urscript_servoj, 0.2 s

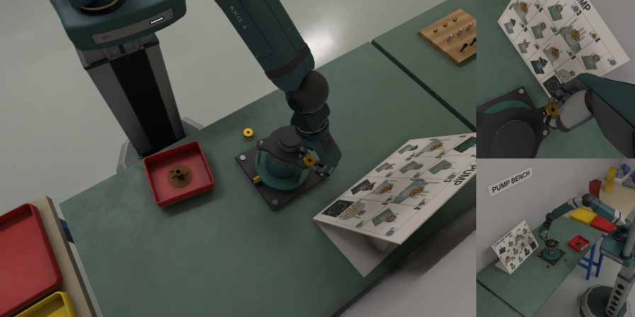R joints -24 53 78 28 0, 636 276 179, -25 -11 -96, 88 39 -27, 23, tips 15 29 124, 24 66 125, 6 66 125. Torso joints 810. Base. Camera 841 -34 837, -39 22 -89, 48 88 0
servoj([-0.4230, 0.9313, 1.3602, 0.4801, 0.0050])
rq_move(195)
set_thumb([0.015, 0.029, 0.124])
set_index([0.024, 0.066, 0.125])
set_middle([0.006, 0.066, 0.125])
set_torso([0.810])
set_base([0.000, 0.000, 0.0000])

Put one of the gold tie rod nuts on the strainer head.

servoj([-0.4222, 0.9264, 1.3782, 0.4625, 0.0008])
rq_move(235)
set_thumb([0.016, 0.042, 0.121])
set_index([0.023, 0.060, 0.124])
set_middle([0.006, 0.059, 0.123])
